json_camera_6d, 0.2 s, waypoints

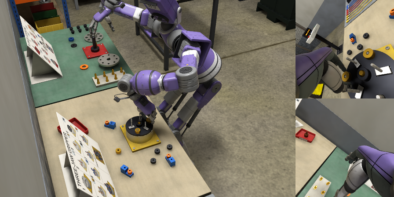R -247 -367 1834, 2 77 64, -90 29 -32, 96, tips 15 -12 123, 21 106 124, 4 106 125, -13 107 122. L 4 104 1634, 19 63 75, -73 -42 54, 19, tips 14 -23 124, 15 -71 126, 6 -44 74, -10 -41 66. Base. Camera 1211, -2 -77 -64
{"right": {"position": [-0.247, -0.367, 1.834], "rotation": [0.428, 0.570, -0.702, -0.903, 0.291, -0.316], "gripper": 0.096, "thumb": [0.015, -0.012, 0.123], "index": [0.021, 0.106, 0.124], "middle": [0.004, 0.106, 0.125], "ring": [-0.013, 0.107, 0.122]}, "left": {"position": [0.004, 0.104, 1.634], "rotation": [-0.655, 0.653, -0.381, -0.731, -0.420, 0.537], "gripper": 0.019, "thumb": [0.014, -0.023, 0.124], "index": [0.015, -0.071, 0.126], "middle": [0.006, -0.044, 0.074], "ring": [-0.010, -0.041, 0.066]}, "base": [0.000, 0.000, 0.000]}

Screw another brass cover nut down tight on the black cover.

{"right": {"position": [-0.246, -0.367, 1.834], "rotation": [0.429, 0.569, -0.702, -0.903, 0.290, -0.316], "gripper": 0.096, "thumb": [0.015, -0.012, 0.123], "index": [0.021, 0.106, 0.124], "middle": [0.004, 0.106, 0.125], "ring": [-0.013, 0.107, 0.122]}, "left": {"position": [0.004, 0.104, 1.634], "rotation": [-0.642, 0.660, -0.390, -0.743, -0.412, 0.527], "gripper": 0.020, "thumb": [0.015, -0.023, 0.125], "index": [0.015, -0.071, 0.126], "middle": [0.006, -0.044, 0.073], "ring": [-0.010, -0.041, 0.066]}, "base": [0.000, 0.000, 0.000]}
